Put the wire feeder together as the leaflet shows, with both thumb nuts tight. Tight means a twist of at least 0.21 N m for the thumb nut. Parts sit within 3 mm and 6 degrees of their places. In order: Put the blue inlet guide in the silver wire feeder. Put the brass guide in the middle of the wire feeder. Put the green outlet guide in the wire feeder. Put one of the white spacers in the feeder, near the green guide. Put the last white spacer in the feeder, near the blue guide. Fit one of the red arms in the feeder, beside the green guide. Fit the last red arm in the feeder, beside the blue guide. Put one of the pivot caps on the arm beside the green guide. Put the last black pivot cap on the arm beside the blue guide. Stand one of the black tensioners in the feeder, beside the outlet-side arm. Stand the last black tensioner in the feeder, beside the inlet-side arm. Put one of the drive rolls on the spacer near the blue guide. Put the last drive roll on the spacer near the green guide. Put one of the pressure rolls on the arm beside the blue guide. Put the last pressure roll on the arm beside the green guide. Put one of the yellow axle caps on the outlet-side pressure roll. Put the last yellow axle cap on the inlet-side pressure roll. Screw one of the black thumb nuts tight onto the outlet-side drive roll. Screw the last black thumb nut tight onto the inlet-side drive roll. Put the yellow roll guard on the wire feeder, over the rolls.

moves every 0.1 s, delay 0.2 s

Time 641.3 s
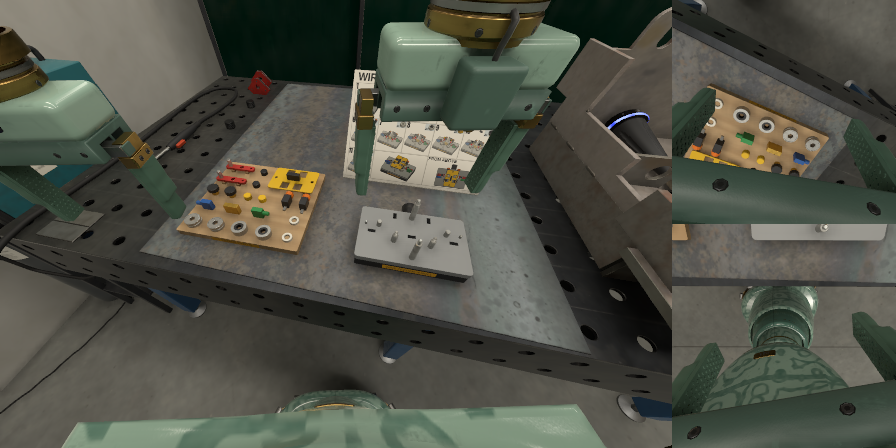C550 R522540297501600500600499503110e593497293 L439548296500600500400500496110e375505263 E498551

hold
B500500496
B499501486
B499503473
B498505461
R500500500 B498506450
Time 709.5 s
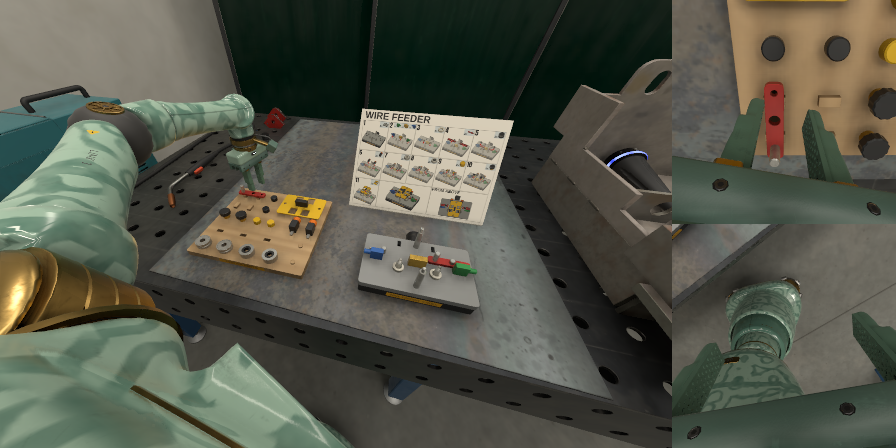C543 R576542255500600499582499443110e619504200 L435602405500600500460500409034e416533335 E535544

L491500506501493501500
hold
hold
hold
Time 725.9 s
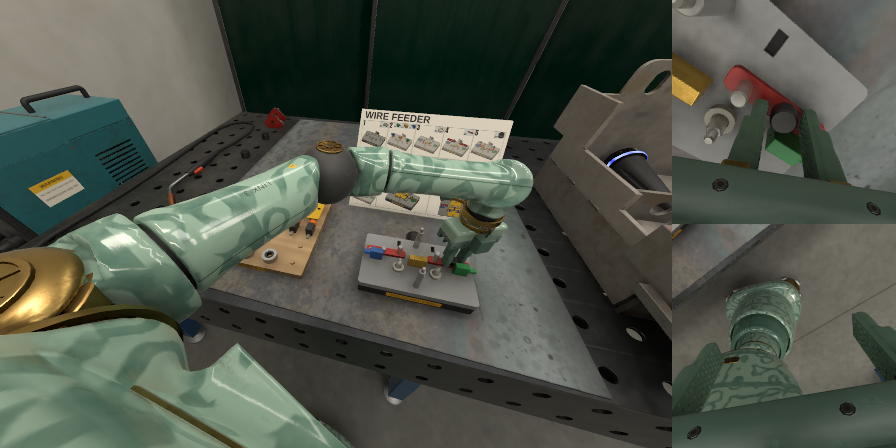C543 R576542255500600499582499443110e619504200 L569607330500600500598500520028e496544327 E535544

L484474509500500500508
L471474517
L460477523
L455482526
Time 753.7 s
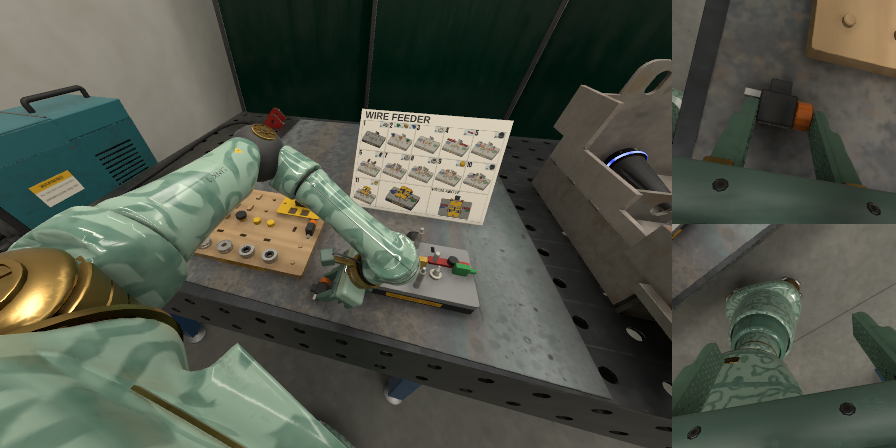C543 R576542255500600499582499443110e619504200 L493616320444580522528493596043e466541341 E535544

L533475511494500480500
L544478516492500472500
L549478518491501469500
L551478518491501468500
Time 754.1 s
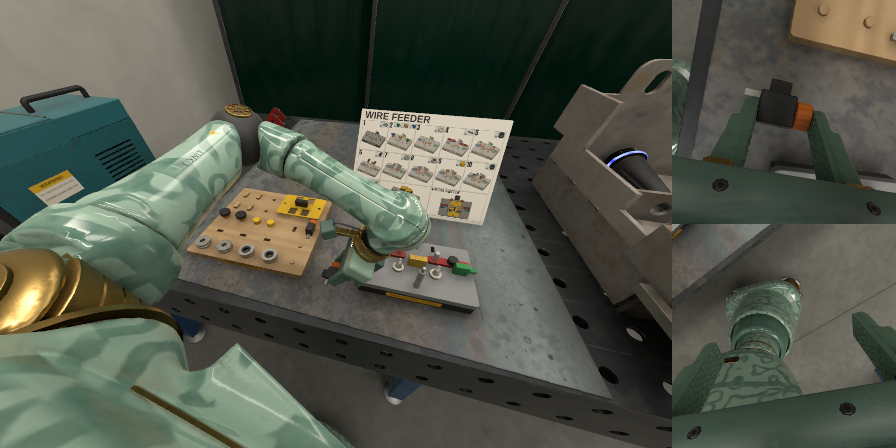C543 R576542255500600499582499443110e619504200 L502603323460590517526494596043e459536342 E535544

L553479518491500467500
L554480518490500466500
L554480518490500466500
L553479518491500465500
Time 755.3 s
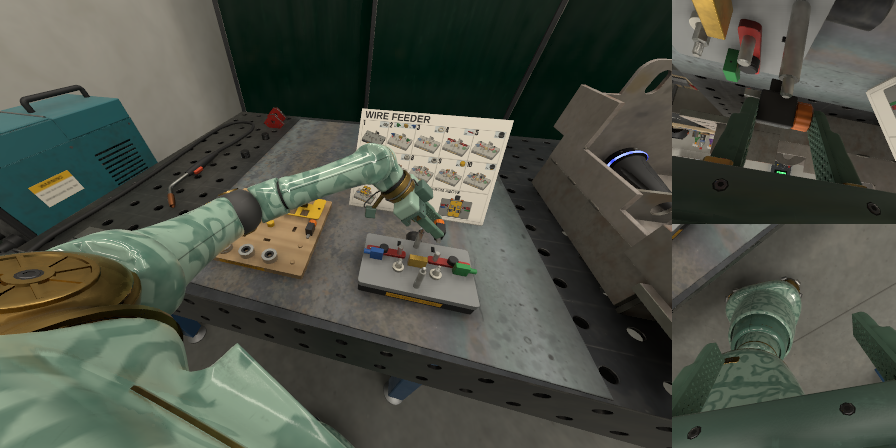C543 R576542255500600499582499443110e619504200 L561592343576563481524500597043e451572335 E535544

L500501499
hold
hold
hold
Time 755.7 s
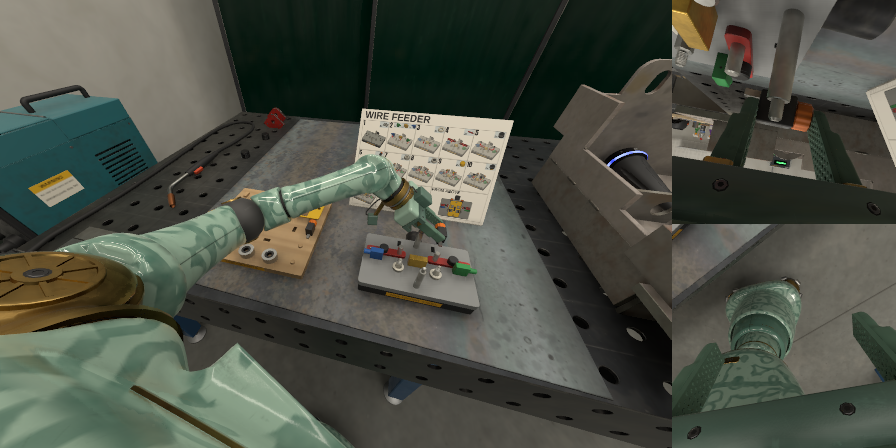C543 R576542255500600499582499443110e619504200 L563594344578560481523500597043e452575334 E535544

L499505499
L498511498
L499514498
L500514499
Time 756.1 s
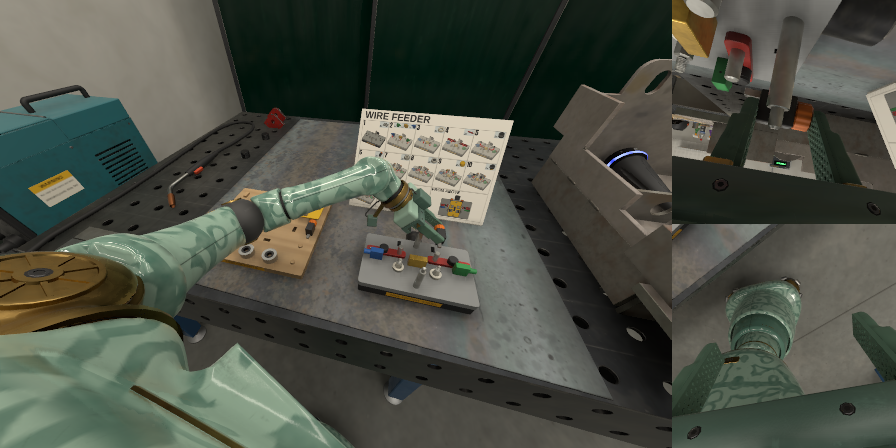C543 R576542255500600499582499443110e619504200 L563596344578560481523500597043e452575333 E535544

L500510500
L499506500
L499504499
L500505499
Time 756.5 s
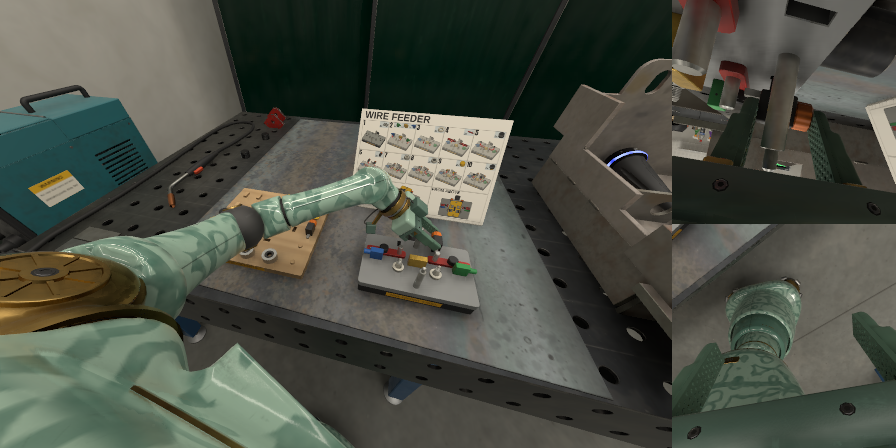C543 R576542255500600499582499443110e619504200 L563602344578560481523500597043e451578332 E535544

L500506499
hold
hold
L500503499
L500501499
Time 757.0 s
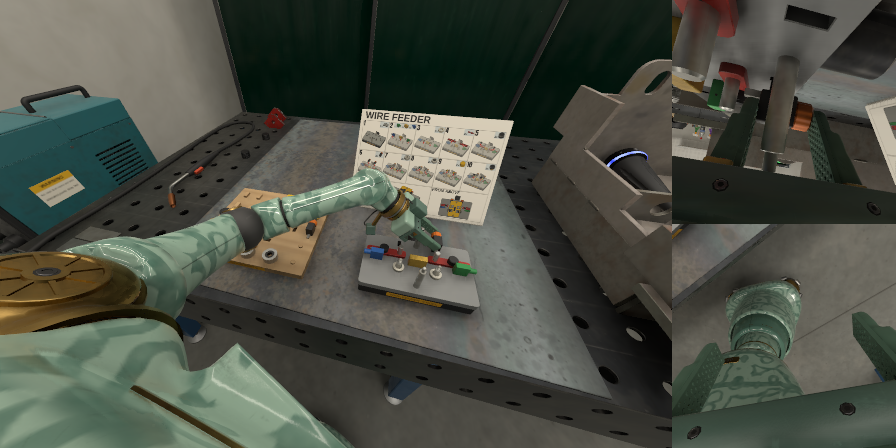C543 R576542255501600499582499443110e619504200 L563602344579559481523500597043e451579332 E535544

hold
L501502499
hold
hold
L501502500499499501500
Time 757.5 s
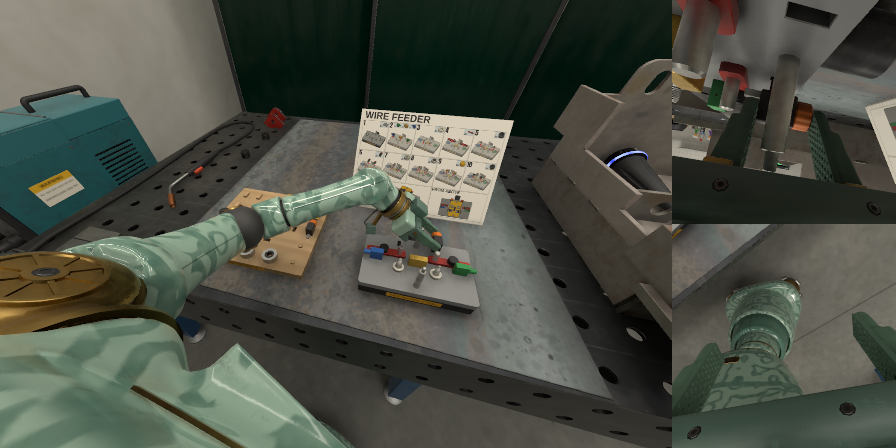C543 R576541255501600499582499443110e619504200 L563602344578559481523500597043e452579332 E535544

L500502500498499501500
L500502500499499501500
L499502500
L498502500
hold
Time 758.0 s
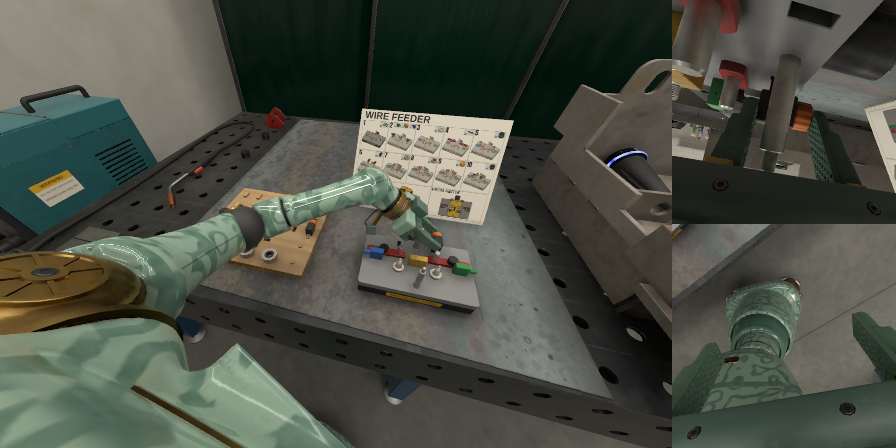C543 R576542255500600499582499443110e619504200 L563602344578560481522502597043e452578332 E535544

L498502500501501500500
L498502500502502500500
L498502499502502501500
L499502499502501501500
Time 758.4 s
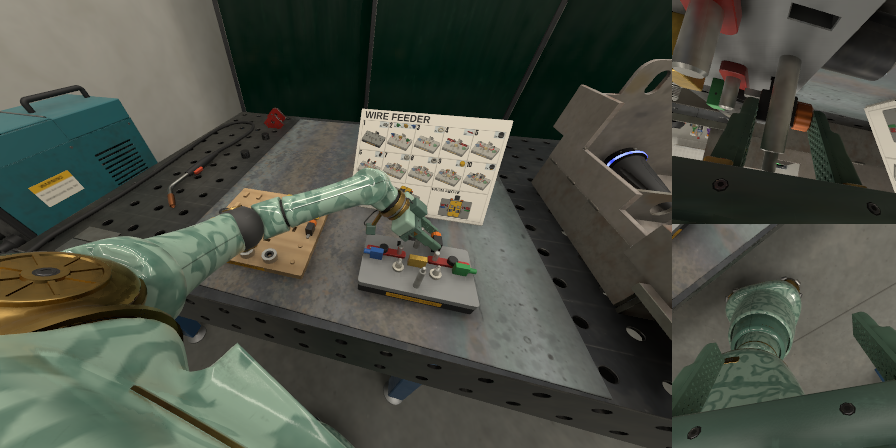C543 R576542255500600499582499443110e619504200 L563602344579559481522502597043e451579332 E535544

L500502499502501501500
hold
L501502499
hold
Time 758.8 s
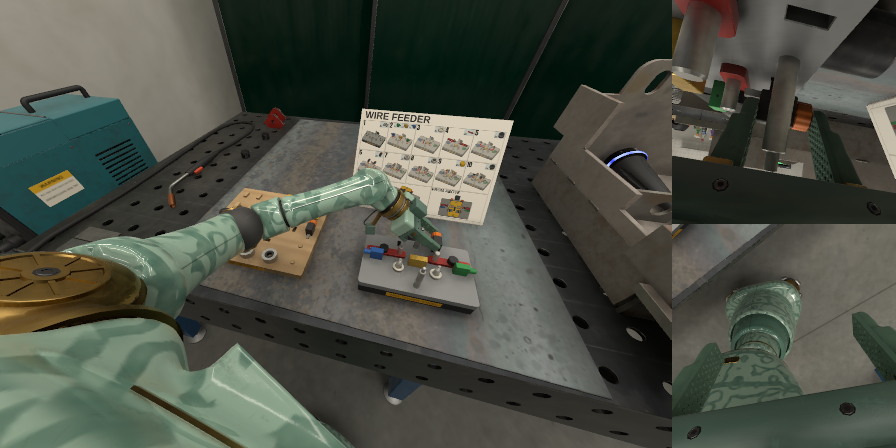C543 R576542255500600499582499443110e619504200 L563602344578559481524499597043e451579332 E535544

L501502500499499501500
L501502500
hold
L499503500
hold
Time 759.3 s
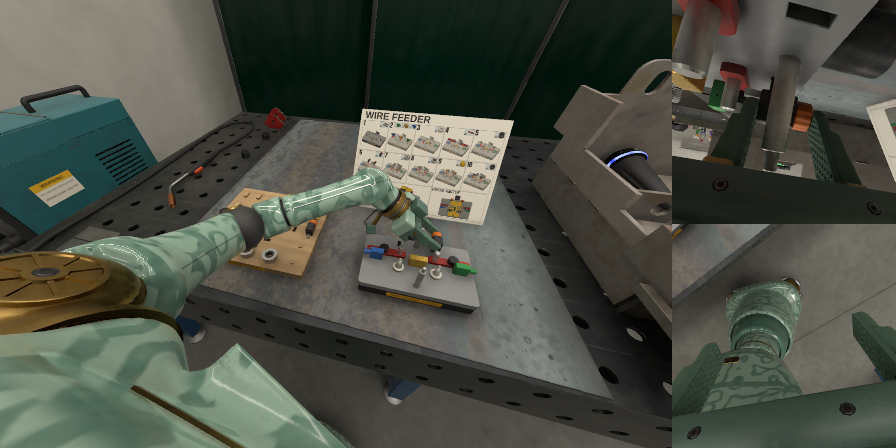C543 R576542255500600499582499443110e619504200 L563602344578560481524500597043e452578332 E535544

hold
L500498500500500501500
L500495500
L500494500
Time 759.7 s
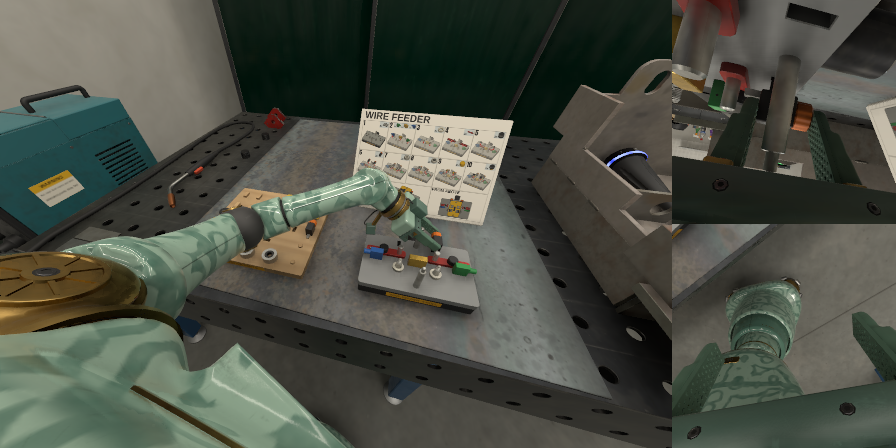C543 R576542255500600499582499443110e619504200 L563602344578559481523500597043e451579332 E535544

hold
hold
hold
L498501500499499498500
L497503500499499496500
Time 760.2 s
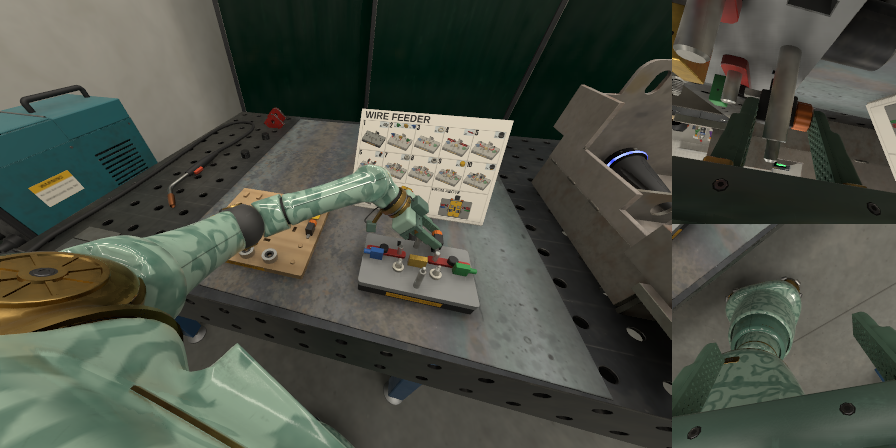C543 R576541255500600499582499443110e619504200 L563600344578560481524501597043e452578332 E535544

L498504500
L500504499
L500504499
L500504499
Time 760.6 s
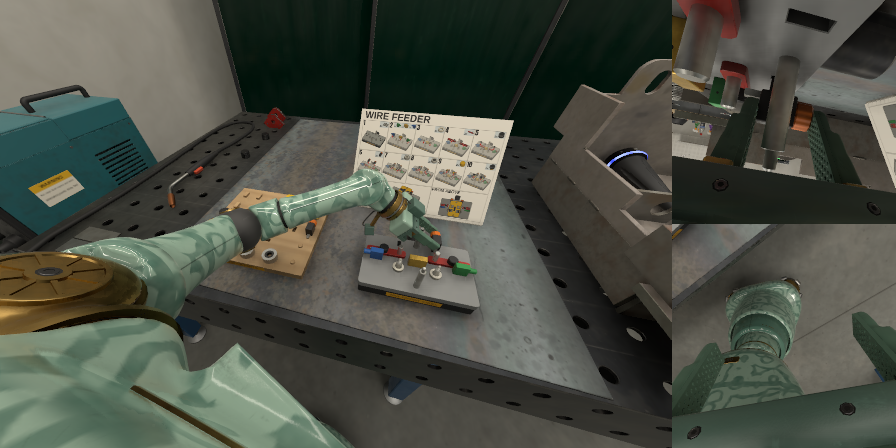C543 R576541255500600499582499443110e619504200 L562602344580557481523501597043e450580331 E535544

hold
hold
hold
hold
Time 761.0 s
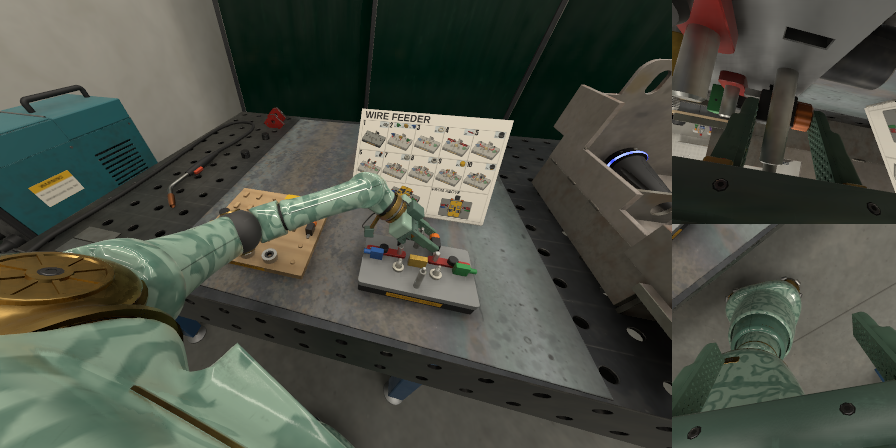C543 R576542255500600499582499443110e619504200 L562603344580557481523501597043e450580331 E535544

hold
hold
L501499499
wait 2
L501501499
L501504499
L501505499
L501504499
hold
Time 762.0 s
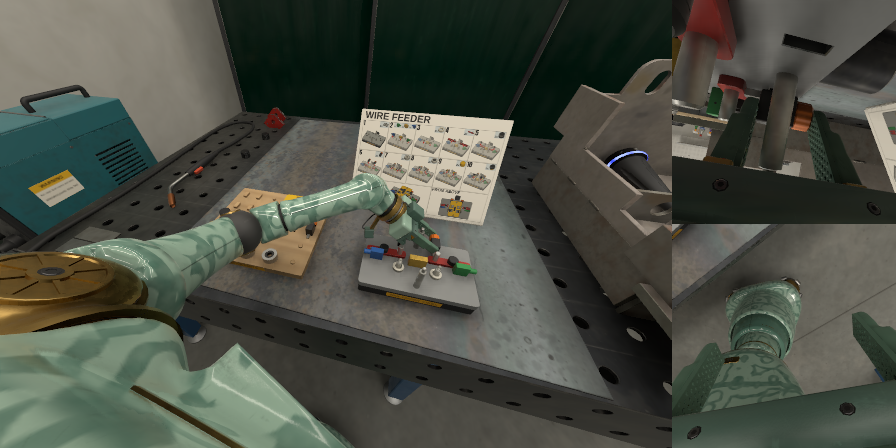C543 R576541255501600499582499443110e619504200 L562604344580557481523501597043e450581330 E535544

hold
L501500499500500500510
L501499499500500500507
hold
L500498500
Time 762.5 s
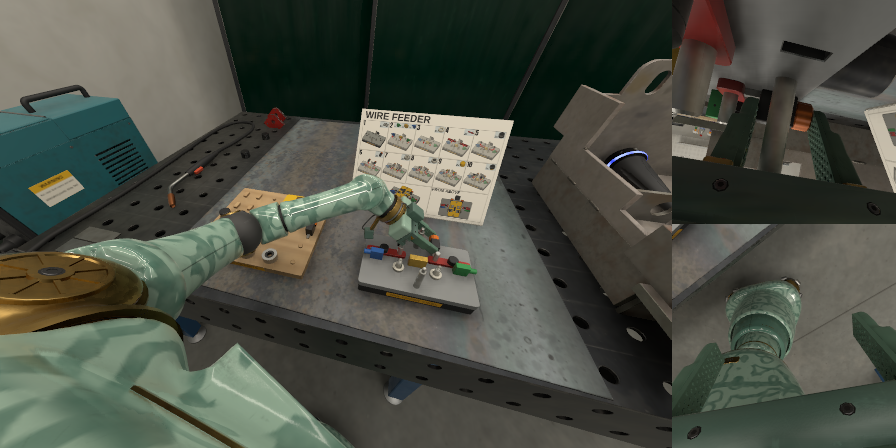C543 R576542255501600499582499443110e619504200 L562605344580557481523501597043e450581330 E535544

L499489500
L499478500
L498471500
L495469501502502501484
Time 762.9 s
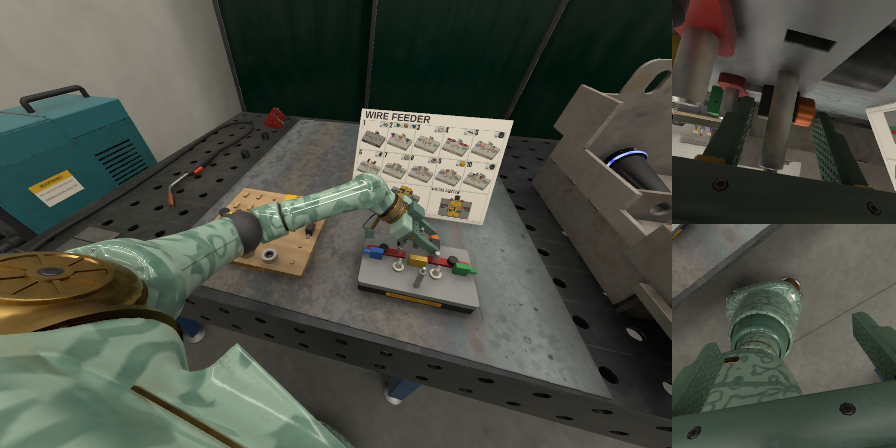C543 R576542255500600499582499443110e619504200 L562602344580557481523501597050e450580331 E535544

L482470504509507504500
L468475508517512507500
L457490511522516510500
L451506513523520512500
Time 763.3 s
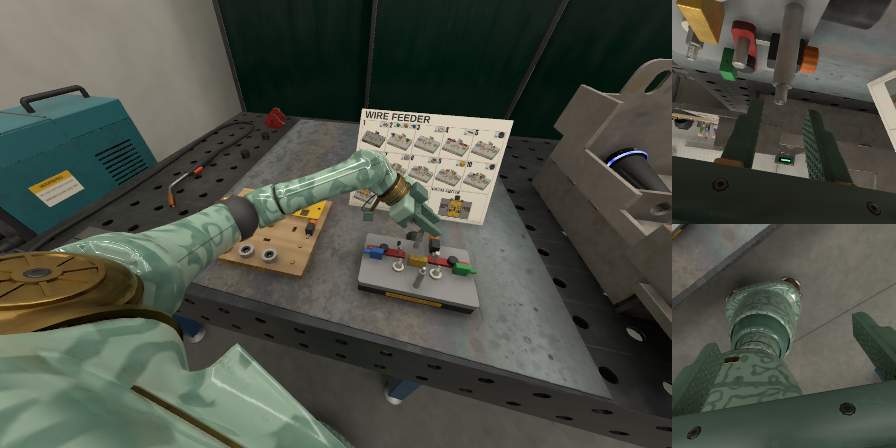C543 R576542255500600499582499443110e619504200 L560591344579559481525498597034e448573335 E535544

L449514513523523513500
L448516513522524514500
L448516513520525515500
L448516513518526515500
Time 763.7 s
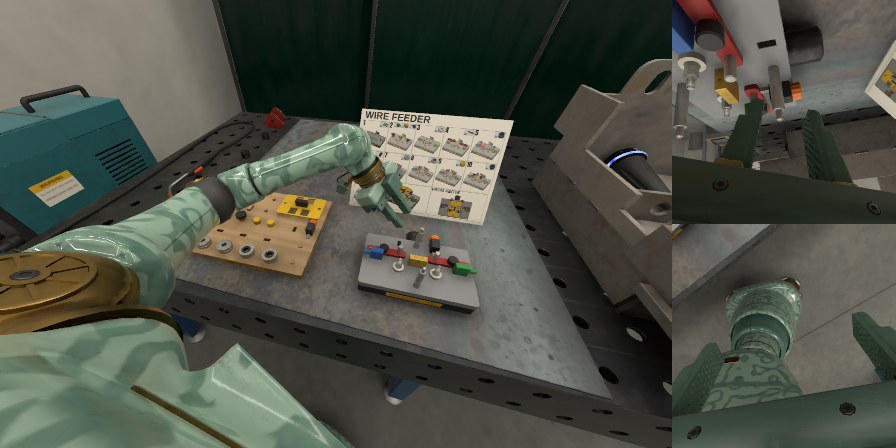C543 R576542255500600499582499443110e619504200 L539590350561578485555471578034e437565337 E535544

L447516514517527515500
L447516514515528516500
L447515513513528516500
L448514513511529516500
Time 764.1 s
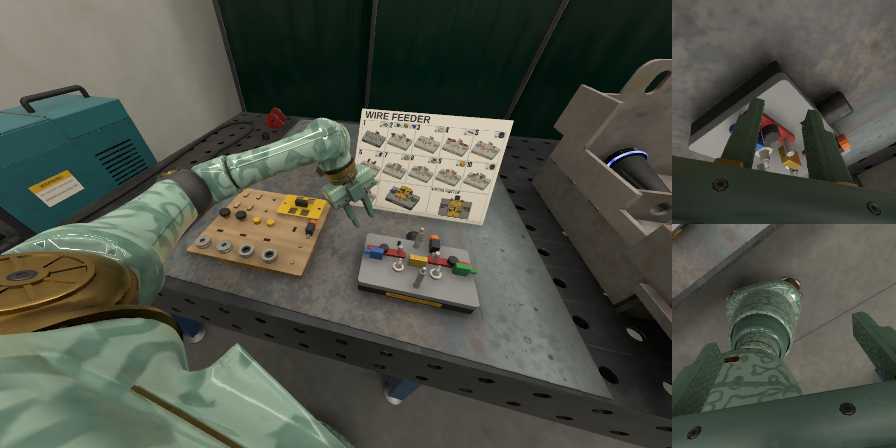C543 R576542255500600499582499443110e619504200 L516597356539592491585468542034e428560336 E535544

L450513512509528516500
L454512511507525515500
L465511509504519512500
L477509506502513509500
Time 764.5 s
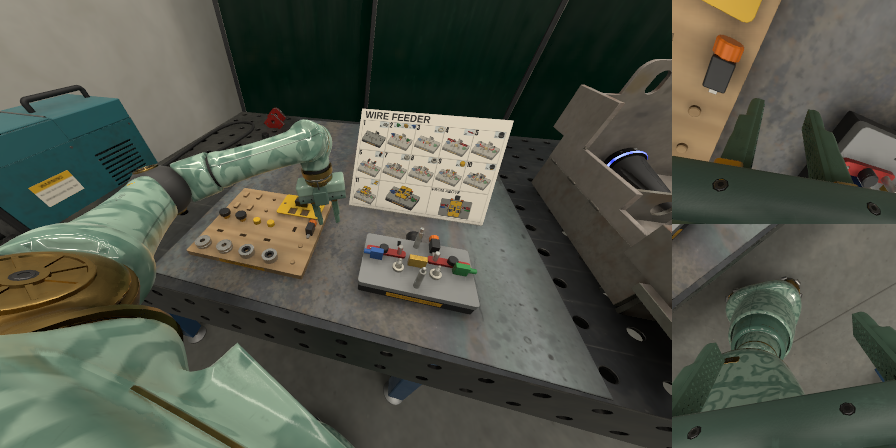C543 R576542255500600499582499443110e619504200 L494603362514599497599486497034e420558334 E535544

L489505502
L496501500
hold
hold
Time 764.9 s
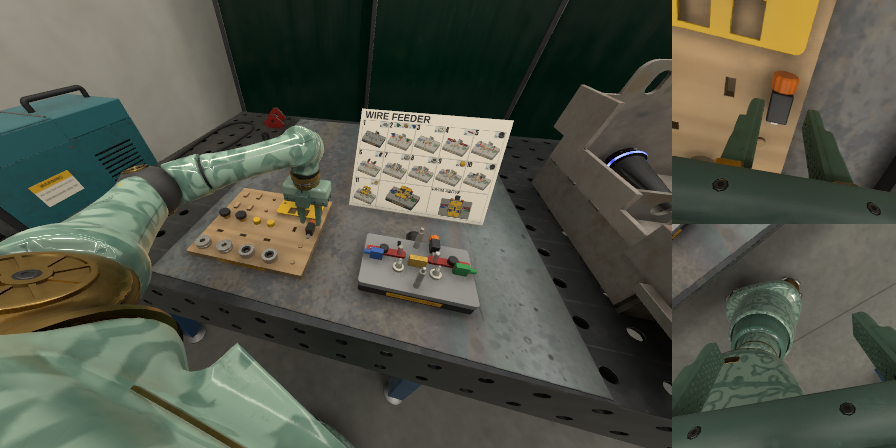C543 R576542255500600499582499443110e619504200 L483607365501600500597499477034e417557333 E535544

L499506499
L499512498501501500500
L499514498
L499512499500500500500
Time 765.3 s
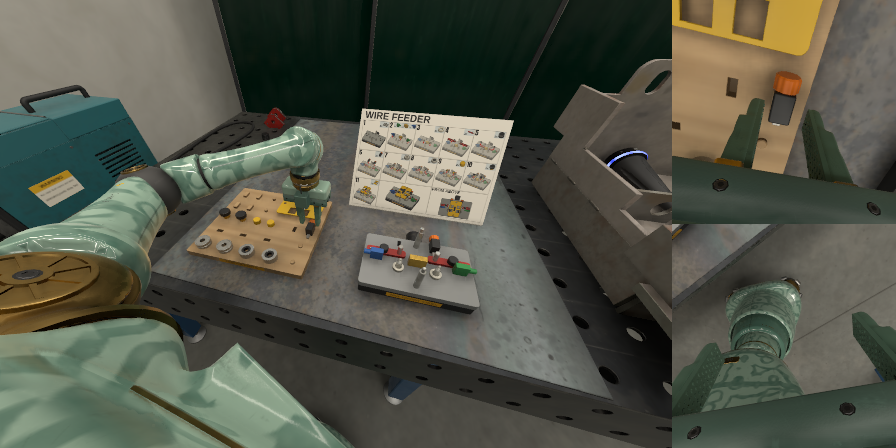C543 R576542255500600499582499443110e619504200 L483608365501600500597499477034e417558333 E535544

L500507500
hold
L500500499
L500500499500500500476
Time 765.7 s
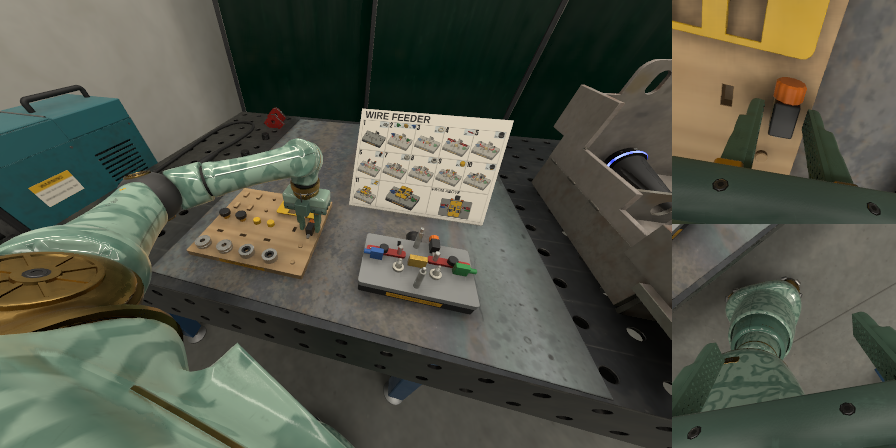C543 R576542255500600499582499443110e619504200 L482613364501600500597499476034e417560332 E535544

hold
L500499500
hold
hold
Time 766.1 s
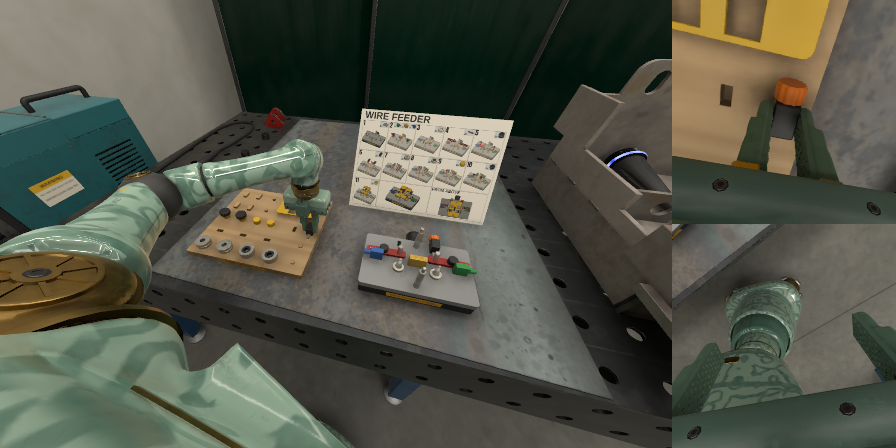C543 R576542255500600499582499443110e619504200 L482613364500600500597500476019e417560332 E535544

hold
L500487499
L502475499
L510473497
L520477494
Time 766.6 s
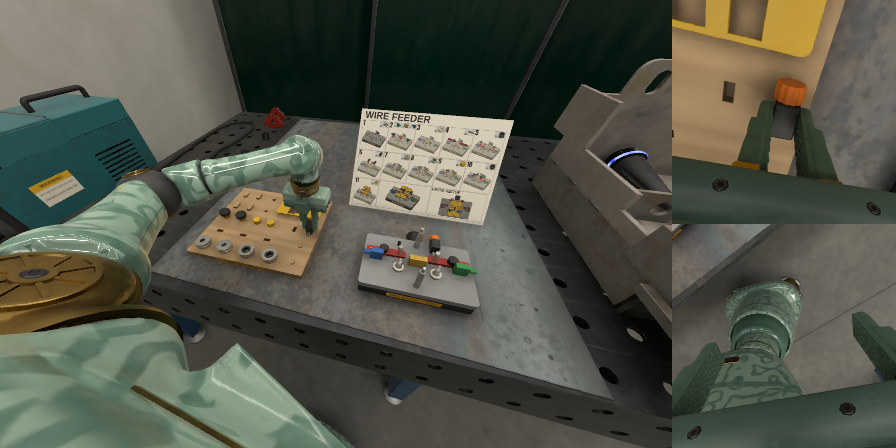C543 R576542255500600499582499443110e619504200 L483609364501600500597500476019e417559332 E535544

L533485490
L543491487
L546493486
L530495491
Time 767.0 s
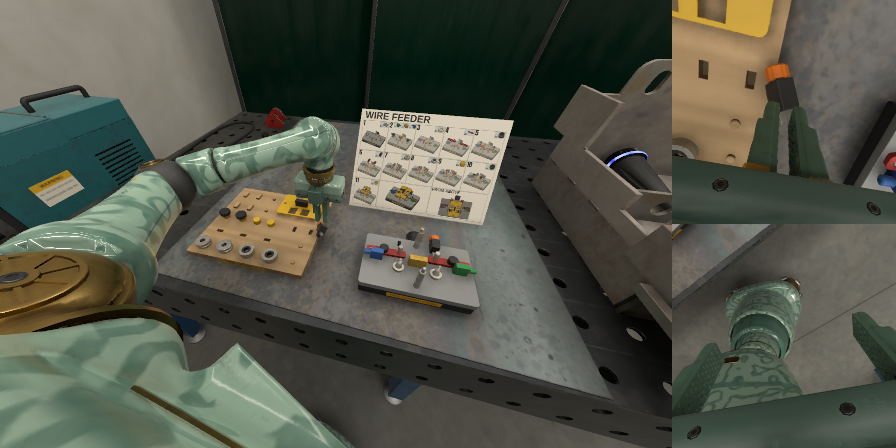C543 R576542255501600499582499443110e619504200 L494601361500600500597500476010e424556336 E535544

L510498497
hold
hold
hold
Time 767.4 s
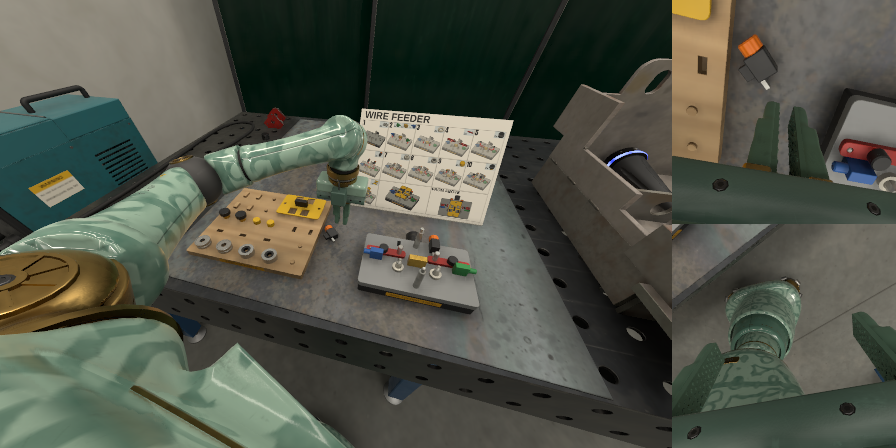C543 R576542255500600499582499443110e619504200 L504600358500600500597500476010e435556339 E535544

L500500500500501500540
L499502502502505498540
L498505504505510495540
L496508506508517492510
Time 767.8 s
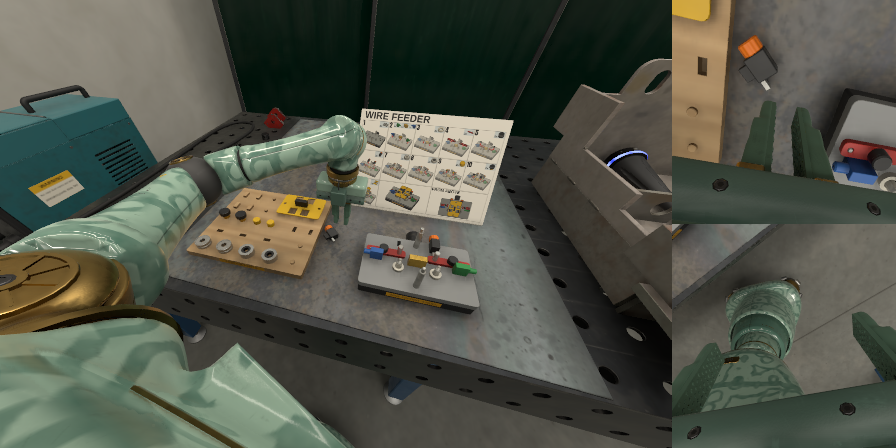C543 R576542255500600499582499443110e619504200 L504600358500600500597500476015e434556339 E535544

L495511508511524490500
L494513510515528489500
L494514511518529489500
L494513510519527491500
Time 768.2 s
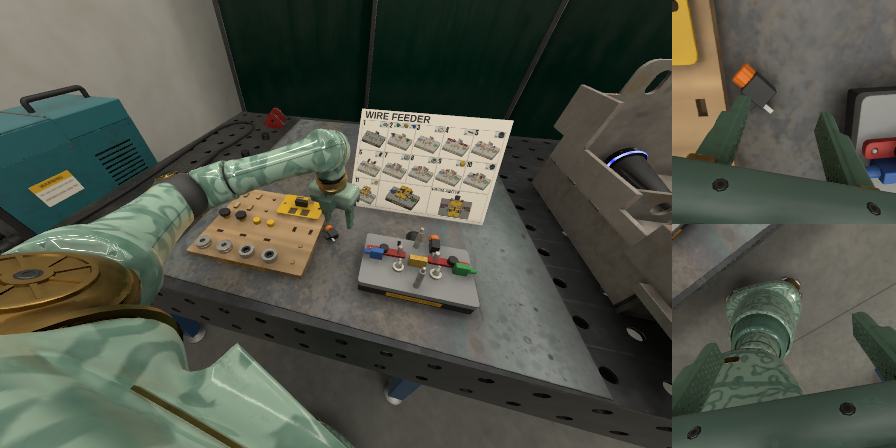C543 R576542255500600499582499443110e619504200 L503604361516598512585493447056e427562336 E535544

L494512509518524493500
L496510507514519495500
L498508505510513496500
L499504502506506498500
